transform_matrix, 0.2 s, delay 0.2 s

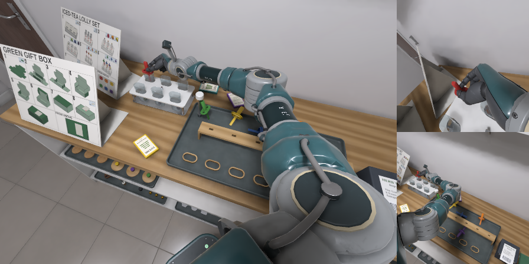R 804 -253 1009, 54 72 -44, 80 -60 0, 0, tips 16 36 124, 16 56 125, 6 45 63, -10 43 56, -22 42 51. Base. Head -34 54. Camera 115 -46 1480, 48 -33 -82, -57 -82 0
matrix: 0.270 0.798 0.538 0.804 0.353 -0.602 0.716 -0.253 0.896 -0.004 -0.444 1.009; gripper: 0.000; thumb: 0.016 0.036 0.124; index: 0.016 0.056 0.125; middle: 0.006 0.045 0.063; ring: -0.010 0.043 0.056; little: -0.022 0.042 0.051
base: 0.000 0.000 0.000
head: -0.601 0.950

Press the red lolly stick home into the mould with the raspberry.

matrix: 0.270 0.798 0.539 0.804 0.353 -0.603 0.716 -0.253 0.896 -0.003 -0.444 1.006; thumb: 0.017 0.051 0.118; index: 0.019 0.041 0.119; ring: -0.010 0.043 0.055
